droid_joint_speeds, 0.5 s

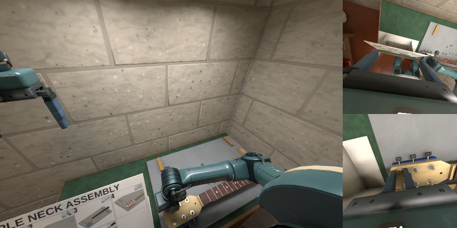R joints 40 37 -79 120 -134 90 -104, 298 -103 67, 1 2 -100, 3 -100 -2, 21. L joints 122 42 -92 99 117 -106 60, 414 184 488, 0 0 -100, 0 -100 0, 110. Torso joints 485. Base. Head -22 32. Camera 112 -33 651, 79 -32 -53, -37 -93 0

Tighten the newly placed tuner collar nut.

[0.33, 0.02, -0.35, 0.00, 0.15, -0.19, -1.70, 0.81, 0.00, 0.00, 0.00, 0.00, 0.00, 0.00, 0.00, 0.00, -0.001, 0.000, 0.000, 0.000, 0.00, 0.00]
